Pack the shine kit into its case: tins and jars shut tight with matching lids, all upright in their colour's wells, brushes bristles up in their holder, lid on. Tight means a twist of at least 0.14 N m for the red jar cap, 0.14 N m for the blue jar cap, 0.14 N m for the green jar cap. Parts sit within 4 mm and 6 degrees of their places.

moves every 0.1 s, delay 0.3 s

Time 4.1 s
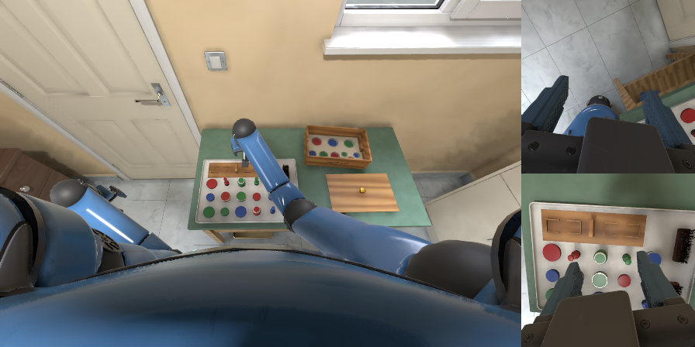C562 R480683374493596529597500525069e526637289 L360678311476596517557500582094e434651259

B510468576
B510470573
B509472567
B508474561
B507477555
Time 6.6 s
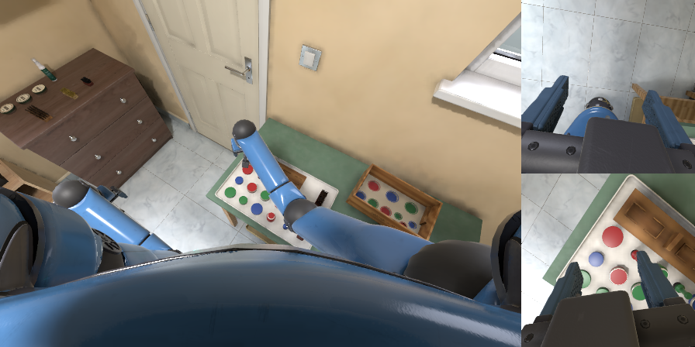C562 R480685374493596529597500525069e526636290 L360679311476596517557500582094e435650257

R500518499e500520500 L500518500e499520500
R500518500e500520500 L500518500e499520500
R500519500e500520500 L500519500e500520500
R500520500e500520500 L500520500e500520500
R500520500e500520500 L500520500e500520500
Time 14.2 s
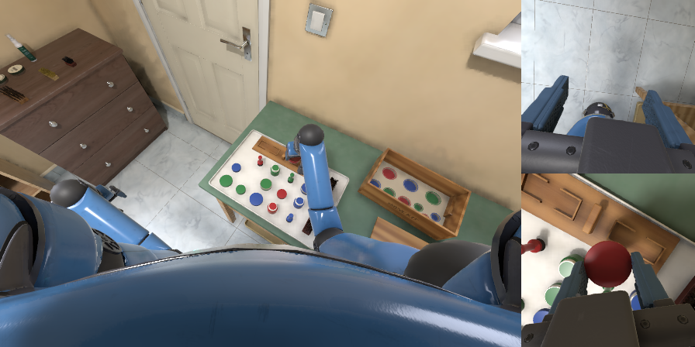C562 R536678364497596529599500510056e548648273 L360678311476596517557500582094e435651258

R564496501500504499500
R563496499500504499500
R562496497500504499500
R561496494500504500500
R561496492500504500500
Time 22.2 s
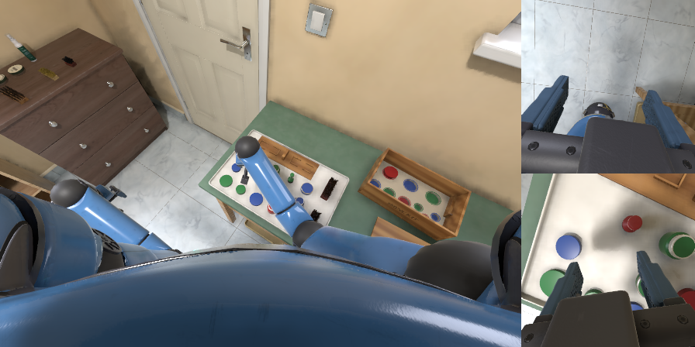C562 R484684357499596530600500504069e531644276 L360678311476596517557500582094e435651258

R474515489
R484509493
R493504496
hold
R500500500
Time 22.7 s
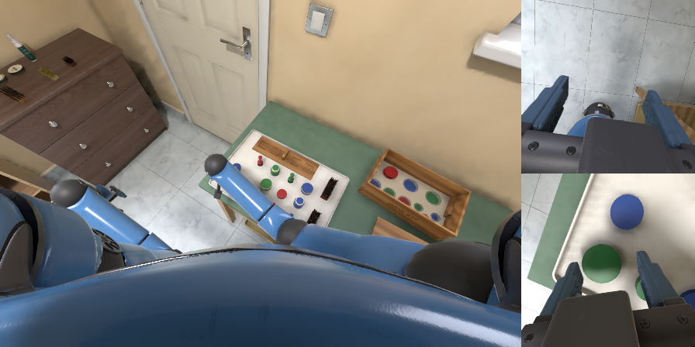C562 R461695348499595530600499505069e520641276 L360678311476596517557500582094e435651258

hold
R500501500500499500500
R500507501500497500500
R500513501500495500500
R500512501
R500508501
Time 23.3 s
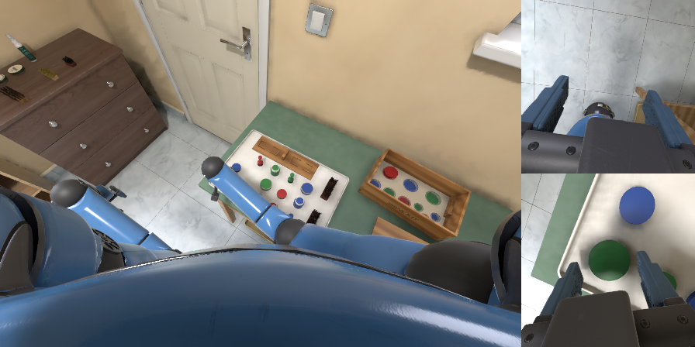C562 R459696347499595530600500506069e519641276 L360678311476596517557500582094e435651258

R500504500
hold
hold
R500499500500500501460
R500499500500500500460
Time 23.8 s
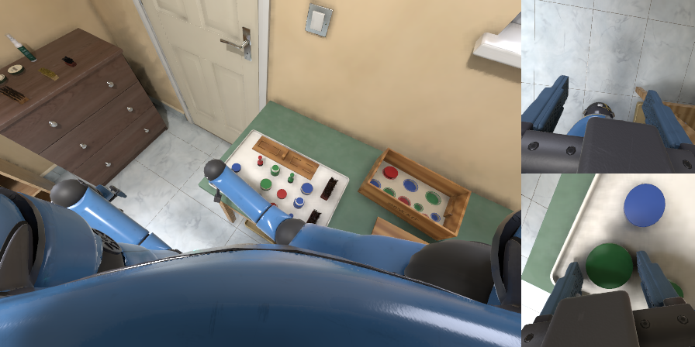C562 R459702348497596530599500511069e520641277 L360678311476596517557500582094e435651258

R501500500500500500460
R500500500500500500460
R500500500500500500490
R500501500500500500490
R500501500500500500490
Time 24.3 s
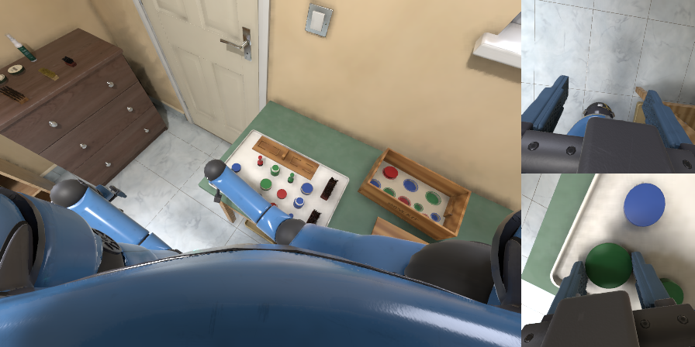C562 R459702348497595530599500511057e520641276 L360678311476596517557500582094e435651258

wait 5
R506490500
R515480500
R533480498500499500500
R551486495
R560490493
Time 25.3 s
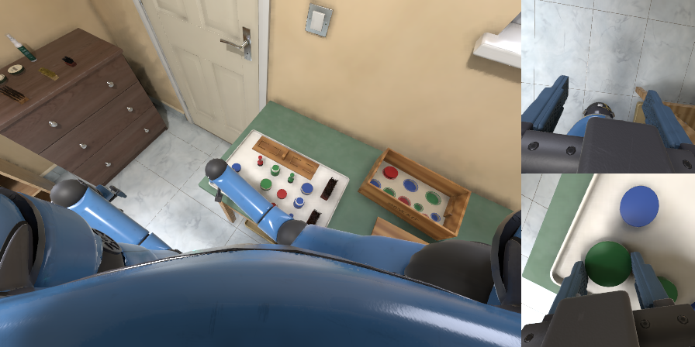C562 R461698347497595530599500511056e521641276 L360678311476596517557500582094e435651258

R561491493500499499500
R556493493
R549494493
R535495494
R521497496
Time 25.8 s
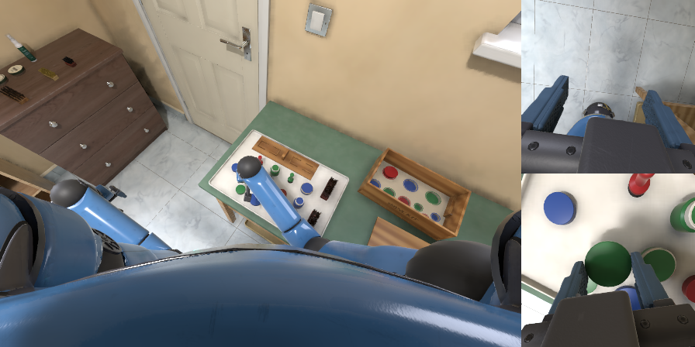C562 R489691345496595530599500513056e537649266 L360678311476596517557500582094e435651258

R510499498
hold
hold
R500500500
R501501500
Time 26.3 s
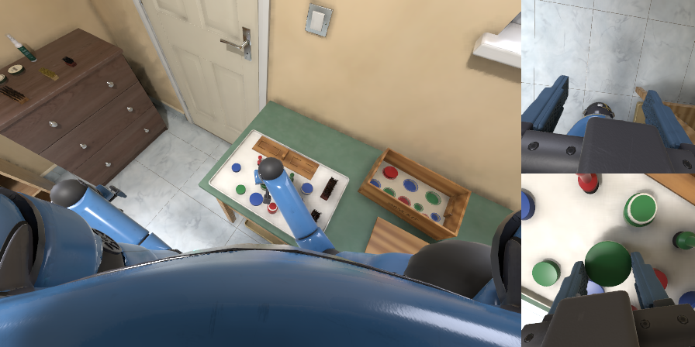C562 R503689342496595530599500513056e545651258 L360678311476596517557500582094e435651258

R501510500
R501518500
R501517500500499501500
R500513500
R500511500500500500500
R500509500
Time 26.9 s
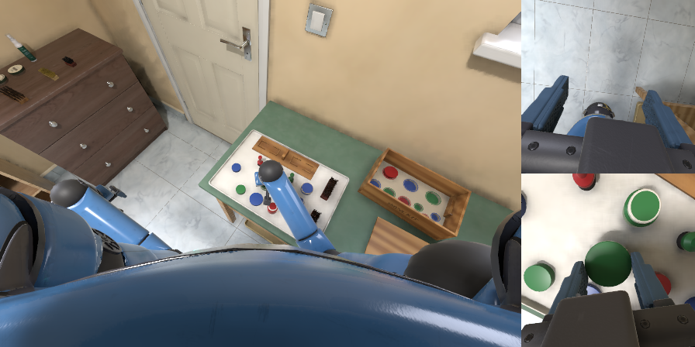C562 R503695342497596529599500513056e546651257 L360678311476596517557500582094e435651258

R500505499
hold
R500505499
hold
R500502499
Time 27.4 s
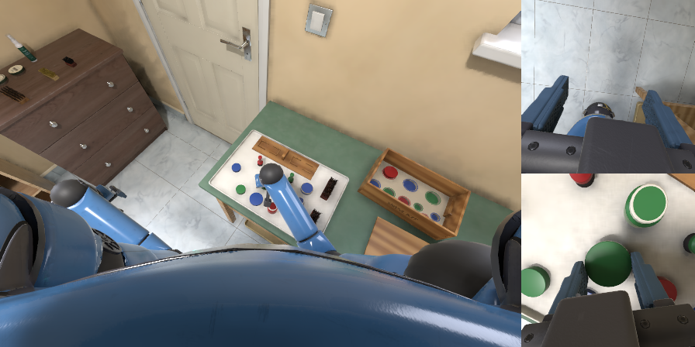C562 R503698343496595531599500513056e546651257 L360678311476596517557500582094e435651258

R501490499
R504474500
R514460504500502500500
R527457507500504500500
R540464511500505500500
R550474514500507499500
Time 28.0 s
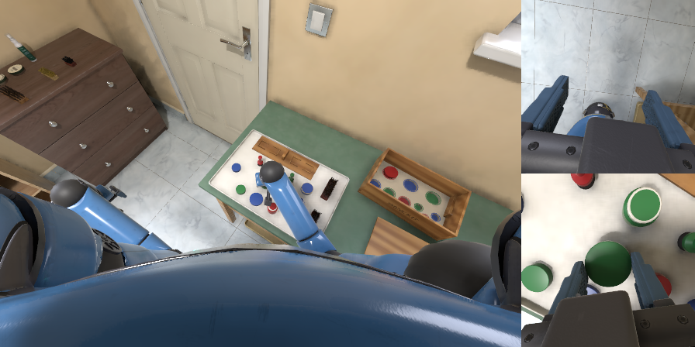C563 R504693342496595529599500513056e546651257 L360678311476596517557500582094e435651257

R555486514500508499500
R557494513500508499500
R559498510500508500500
R560498507500508500500
R561497505500507499500
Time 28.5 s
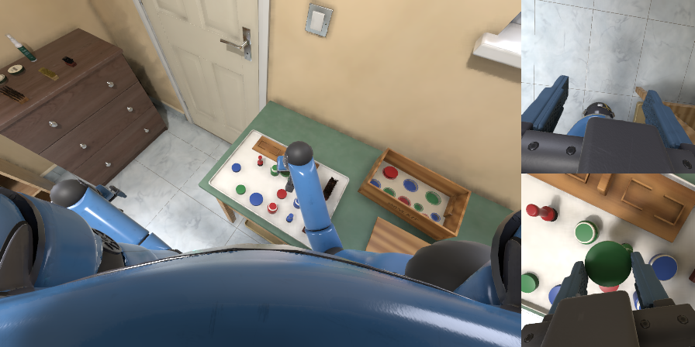C562 R526676348499595530600501503056e548651260 L360678311476596517557500582094e435651258

R561496505500507499500
R562496504500508499500
R562496502500508499500
R561496499500507499500
R561497497500507499500
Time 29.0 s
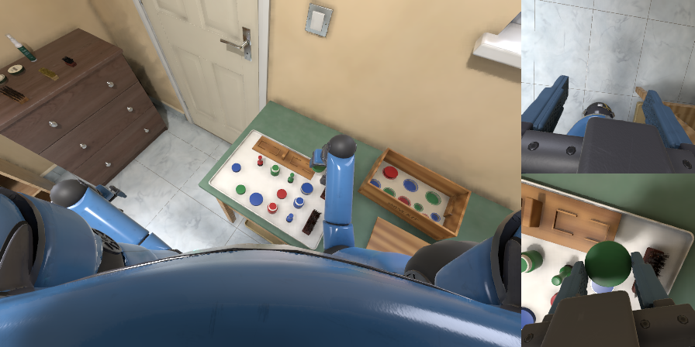C562 R559675352502596529599501489056e553650262 L360678311476596517557500582094e435651258

R561499495500507499500
R561500494500507499500
R560500492500507500500
R560500491500507500500
R561500490500507499500
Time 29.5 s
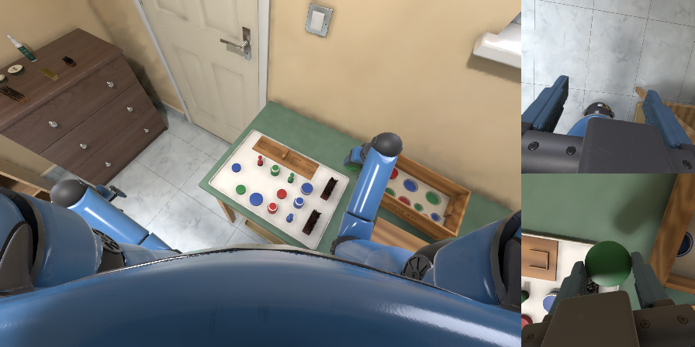C562 R593673352507596529597501475056e560649267 L360678311476596517557500582094e435651258

R561499488500507499500
R560499484500507499500
R558499482500507499500
R557498481500507499500
R557498481500507500500
